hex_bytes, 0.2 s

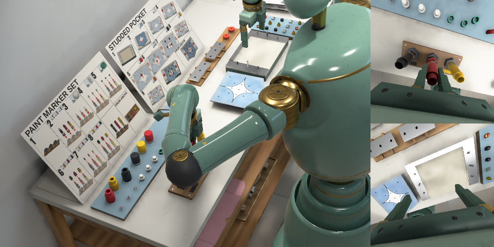R 112 1236 1710, 0 100 0, 58 0 81, 110. L -128 1273 1203, 0 100 0, 43 0 90, 25. Base. Camera 1379, -8 69 72, 99 11 0

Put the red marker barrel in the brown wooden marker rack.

8008008008008008000007FA7FC80B800800800FF6800800800
